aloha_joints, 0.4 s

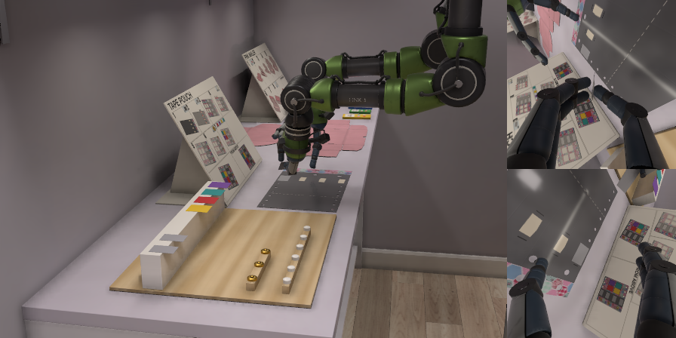R joints -9 8 78 9 -92 -49, 527 -45 84, 24 65 -72, 49 56 67, 126, tips 0 -75 145, 12 74 147, -12 74 147. L joints 4 -8 97 10 -83 -61, 485 137 104, 45 -65 -62, -35 51 -79, 3, tips 0 10 145, 12 -9 147, -12 -10 147. Torso joints 777. Base. Camera -81 1583 562, 40 -87 -29, -91 -41 -3
[0.076, -0.134, 1.686, 0.181, -1.444, -1.058, 0.03, 0.000, 0.010, 0.145, 0.012, -0.009, 0.147, -0.012, -0.010, 0.147, -0.163, 0.145, 1.360, 0.158, -1.604, -0.857, 1.00, 0.000, -0.075, 0.145, 0.012, 0.074, 0.147, -0.012, 0.074, 0.147, 0.777, 0.000, 0.000, 0.000]

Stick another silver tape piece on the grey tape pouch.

[-0.282, 0.080, 1.430, 0.075, -1.465, -1.054, 0.03, 0.000, 0.010, 0.145, 0.012, -0.010, 0.147, -0.012, -0.010, 0.147, -0.163, 0.144, 1.362, 0.159, -1.604, -0.857, 1.00, 0.000, -0.075, 0.145, 0.012, 0.074, 0.147, -0.012, 0.074, 0.147, 0.777, 0.000, 0.000, 0.000]
